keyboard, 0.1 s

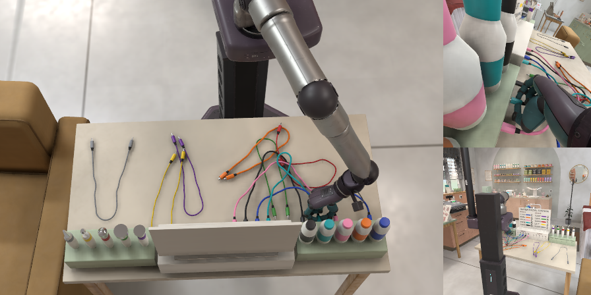R 277 1752 609, -1 94 -35, -100 0 4, 0, tips 14 35 106, 19 57 108, 6 45 63, -10 43 55, -22 42 50. Base. Camera 2581, -1 90 44, 100 1 0

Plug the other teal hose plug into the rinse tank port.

> r1 s2 x1
